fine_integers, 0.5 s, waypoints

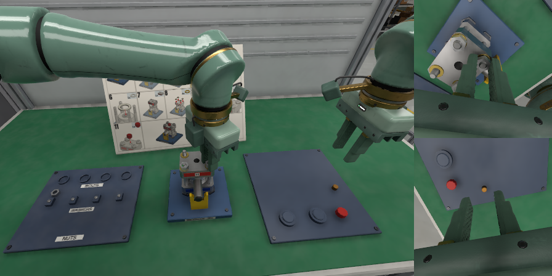R 469 -295 142, 0 0 -100, 100 8 0, 30. L 460 -7 116, 1 1 -100, -84 -54 -1, 16. Base. Camera 185 -1 430, 75 0 -67, 0 -100 0
46892,-29534,14154,-21285,-23083,10,2984,46004,-670,11582,-27431,15029,-55,1649,0,0,0

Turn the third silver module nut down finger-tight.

46872,-29504,14171,-21264,-23096,-3,2984,45951,-595,11620,-19422,24526,-148,1066,-10,0,0
